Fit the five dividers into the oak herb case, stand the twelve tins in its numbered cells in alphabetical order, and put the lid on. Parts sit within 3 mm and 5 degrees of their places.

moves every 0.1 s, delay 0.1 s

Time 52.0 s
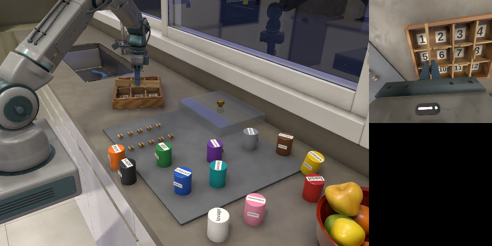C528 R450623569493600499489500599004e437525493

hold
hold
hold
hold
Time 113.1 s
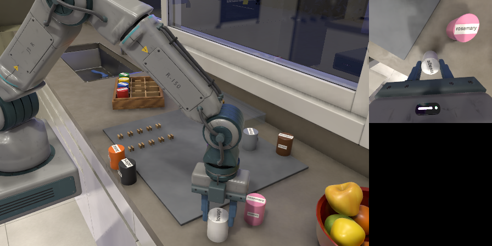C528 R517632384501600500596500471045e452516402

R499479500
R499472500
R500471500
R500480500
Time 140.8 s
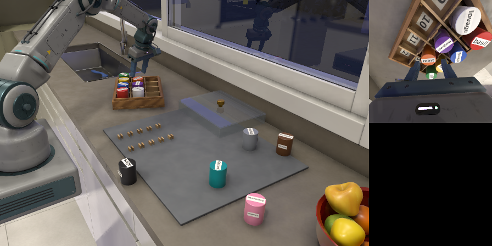C528 R450617585478596518438501421056e424526502

R523499449497494497500
R523500448497494497500
R523500448497494496500
R523500448497494496500
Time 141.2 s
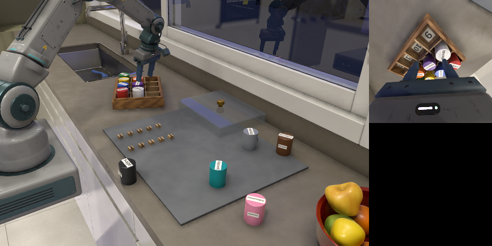C528 R460616564481597513446501416060e426516491

R523501449497495496500
R523501449497494496500
R523500449497494496500
R523499449497494497500
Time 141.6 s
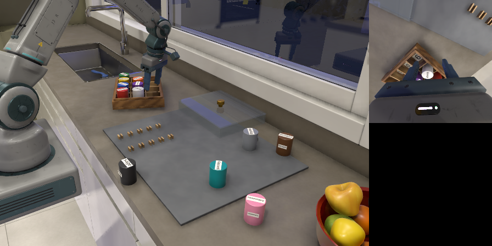C528 R469616542486599508453501412060e427510482

R524500449498495497505
R524500449498494496500
R524499448498494496500
R524499449498494496500
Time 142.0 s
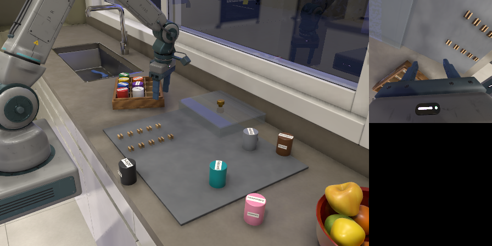C528 R479616520491600504461501408065e429505473

R523500449498495496500
R523499449498495495500
R523498449498494495500
R524499449498494496500
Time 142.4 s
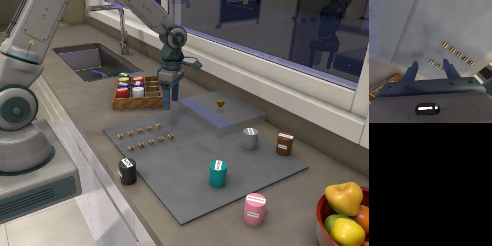C528 R489616498497600502469501405065e430502464

R524500449498494496504
R523500449499494496500
R523499450499495496500
R524499450499495496500
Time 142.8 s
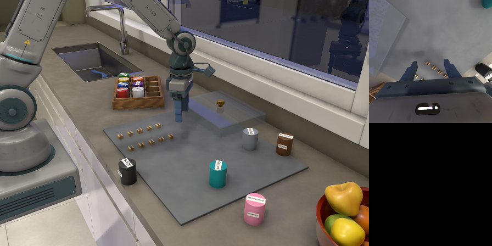C528 R499616476503600500477501403069e433501456

R524500450499494495500
R523499449499494495500
R523499449499494495500
R523500450499494496500
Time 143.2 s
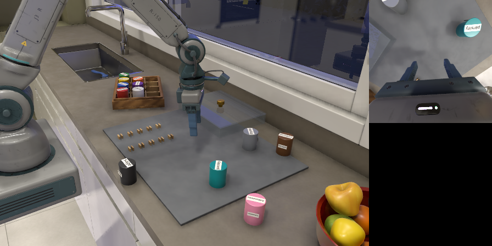C528 R509615455510600499486501401069e437501447

R523503452499495496500
R521506454499495496500
R517508461499496496500
R514508471500497497500
